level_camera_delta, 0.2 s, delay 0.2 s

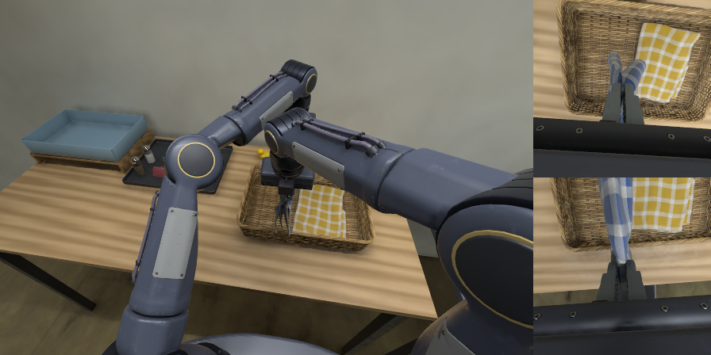R 50 451 389, 5 97 22, 99 -1 -15, 10. L 75 449 564, 2 100 8, 99 -1 -14, 3. Base. Head 8 45. Camera 725, 0 71 70, 100 0 0

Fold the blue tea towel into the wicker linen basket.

R500500500500500500495 L500500500500500500497 B500500500
